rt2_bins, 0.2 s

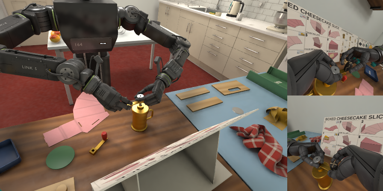R 525 73 956, -23 67 -71, 94 33 0, 24, tips 12 21 105, 20 57 106, 5 57 105, -8 34 56, -18 33 51. L 515 121 951, -9 -90 -42, -100 10 0, 2, tips 13 -24 104, 15 -41 103, 5 -37 58, -8 -34 54, -18 -33 49. Base. Camera 957 -39 1316, -74 30 -59, 33 94 7

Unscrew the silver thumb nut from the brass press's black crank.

0 127 127 129 128 128 128 181 128 128 128 128 128 128 128 128 128 128 128 128 128 128 128 128 128 128 128 128 128 255 128 127 126 128 128 129 128 127 126 128 128 128 128 128 127 128 128 128
